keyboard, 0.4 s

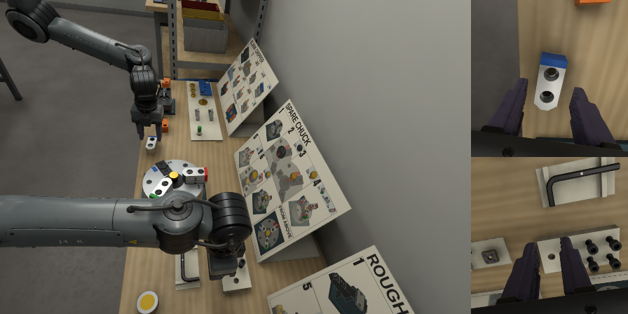R 39 552 202, 0 100 0, -18 0 98, 27. L -215 598 658, 0 100 0, 100 0 5, 50. Base. Camera 663, 11 70 70, 99 -15 0

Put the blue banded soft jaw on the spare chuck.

L> f7
